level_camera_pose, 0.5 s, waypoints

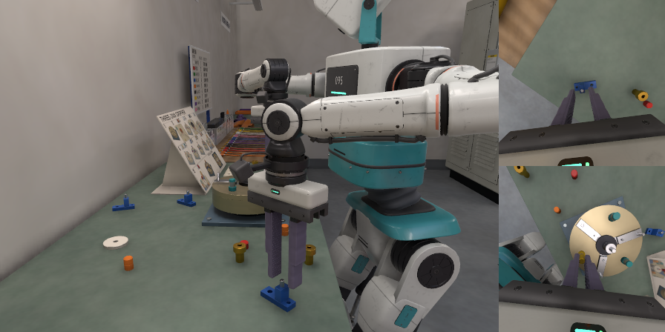R 67 235 928, 0 100 0, -82 0 57, 13. L 55 317 510, 0 100 0, -69 0 73, 34. Base. Camera 1192, 0 24 97, 100 1 0
R517559482500600500418500557013 L514579377500600500431500573034 B500500500

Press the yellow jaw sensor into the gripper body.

R517560482500600500418500557000 L513581377500600500432500573034
